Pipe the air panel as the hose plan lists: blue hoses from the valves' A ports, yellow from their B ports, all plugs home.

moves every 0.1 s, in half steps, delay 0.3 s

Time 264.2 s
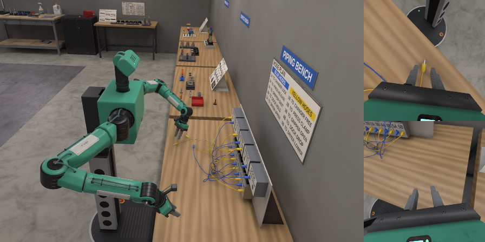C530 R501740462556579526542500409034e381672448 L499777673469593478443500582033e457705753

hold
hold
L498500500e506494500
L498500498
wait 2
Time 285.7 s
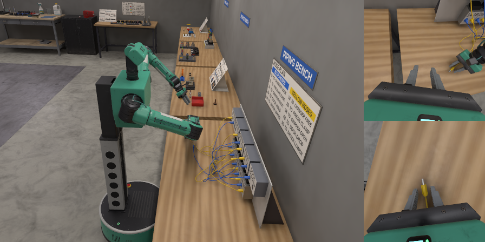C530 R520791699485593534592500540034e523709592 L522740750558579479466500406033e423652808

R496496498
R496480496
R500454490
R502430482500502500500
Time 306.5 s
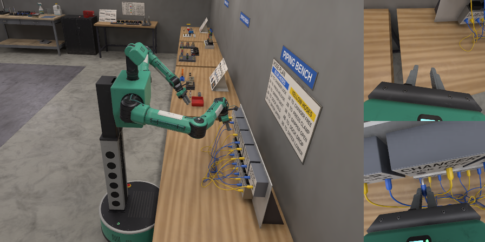C530 R590737644537593499498500400013e526685562 L522740750558579479466500406033e423652808

R510498498
R510498498
R510496498
R508498498
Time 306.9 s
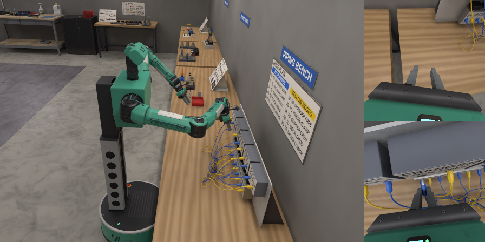C530 R592737644537593499498500400013e526685563 L522740750557579479466500406033e423652808

R508498498
R508498498
R512498500
R512498498
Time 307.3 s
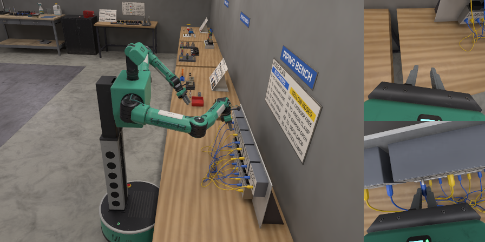C530 R594737644537593499498500400013e526685564 L522740750558579479466500406033e423652808

R512498498
R512498498
R514498498
R518498498
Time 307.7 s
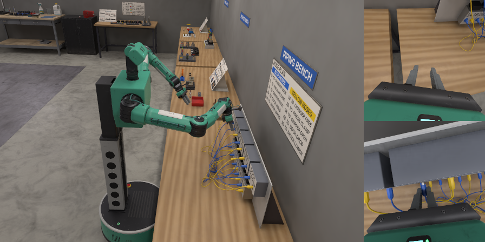C530 R596737644537593499498500400013e526685565 L522740750558579479466500406033e423652808

R520498498
R518498498
R500498498500500498500
hold
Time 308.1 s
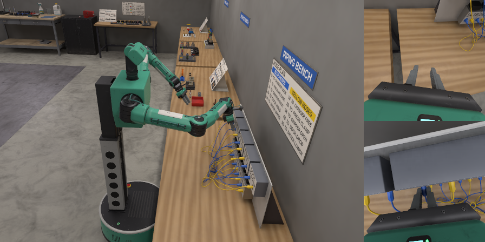C530 R597737644536593499498499400013e527685567 L522740750558579479466500406033e423652808

hold
hold
hold
hold
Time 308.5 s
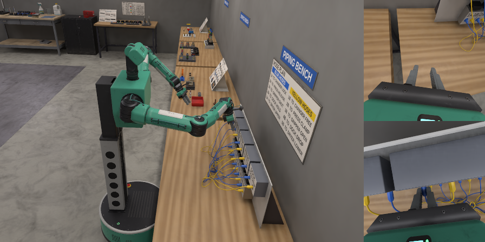C530 R597737644536593498498499400013e527685566 L522740750557579479466500406033e424652808

R498498498500500500500
hold
hold
hold
hold
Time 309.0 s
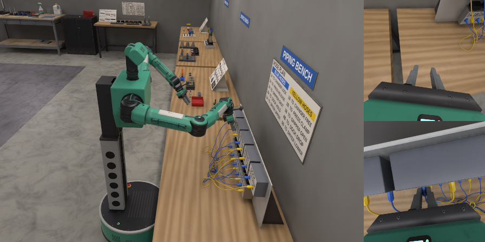C530 R597737644536593498498499400013e527685566 L522740750558579479466500406033e423652808

hold
hold
hold
R496498498500500500520
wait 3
R496496498
R486488498502500496500
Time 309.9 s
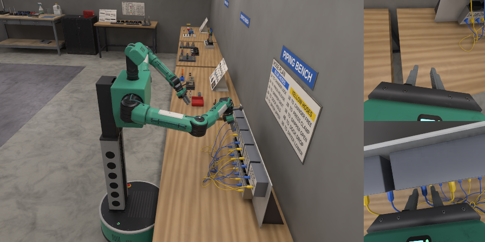C530 R597737644536593498498499400033e527685566 L522740750558579479466500406033e423652808

R470478501
R448466497
R432462487500498500500
R425470455500496498500
R423486423500492496500e466496403
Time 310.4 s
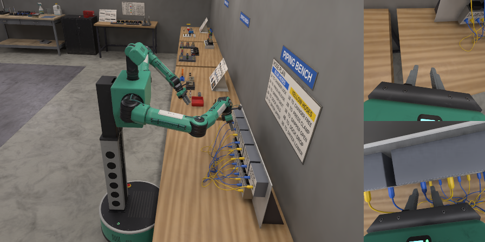C530 R591733644537593499498500400033e526684562 L522740750557579479466500406033e423652808

R426500397500490496500e452500385
R432506387500490494500e440504381
R434510385500490494500e428504379
R434510385500490496500e418504383
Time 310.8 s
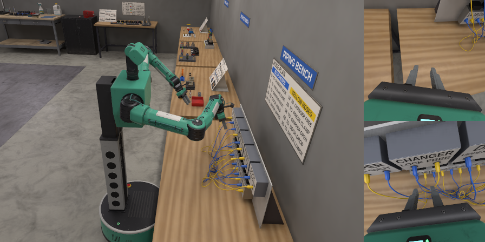C530 R576729630540591501503500400033e519683543 L522740750558579479466500406033e423652808

R432512385500490496500e406502386
R432512385500488494500
R432512385500488494500
R434512387502490494500
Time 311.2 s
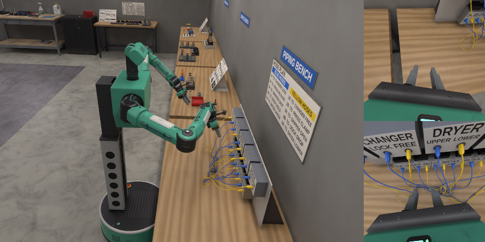C530 R565731609544590504509500400033e502684518 L522740750558579479466500406033e423652808

R434512387502490494500
R434508389500490494500
R434508387500490494500
R434508389502490494500
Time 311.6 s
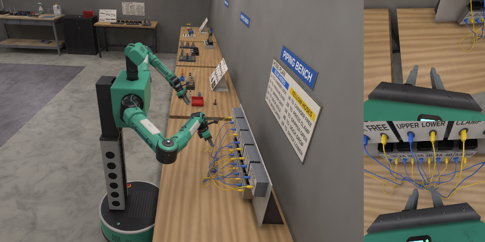C530 R551734585548587509517500402033e475684497 L522740750558579479466500406033e423652808

R432508387502490496500
R430508389502488496500
R430510389502488494500
R432510391502490494500e356462508
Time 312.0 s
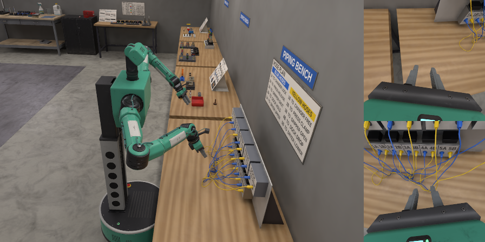C530 R537736561551585513525500403033e441678486 L522740750558579479466500406033e423652808

R436508393502490494500
R440506395502490494500
R442508401502490494500
R449508413500492494500e428486525
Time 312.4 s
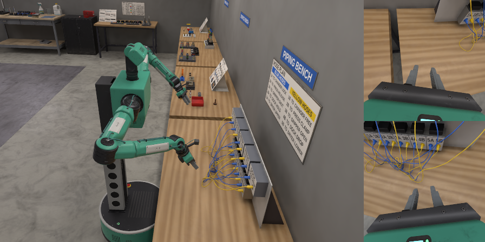C530 R522738535554582520534500406033e410669487 L522740750558579479466500406033e424652808

R457506427500492496500
R465504441502494498500
R471502454500496498500
R479502470500496498500
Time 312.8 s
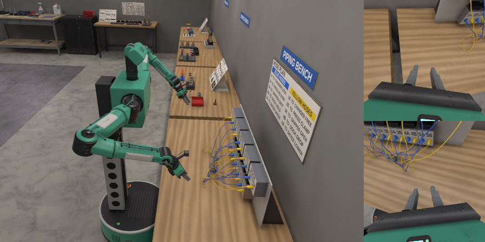C530 R511740516556580524540500408033e394665492 L522740749558579479466500406033e424652808

R488500486
hold
hold
hold
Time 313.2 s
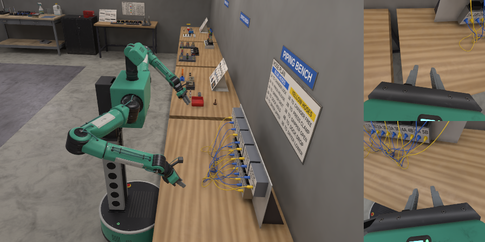C530 R507740509556579526542500409033e389666494 L522740749558579479466500406033e424652808

hold
hold
hold
hold
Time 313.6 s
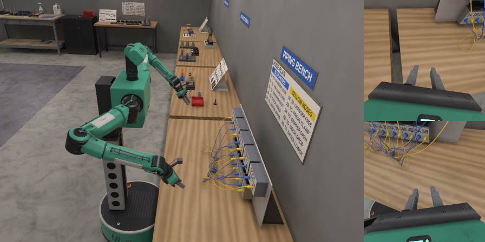C530 R507740509556579526542500409033e389666494 L522740749557579479466500406033e424652808

hold
hold
hold
hold
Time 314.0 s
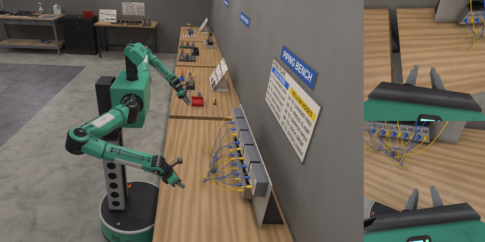C530 R507740509556579526542500409033e389666494 L522740749558579479466500406033e424652808

done
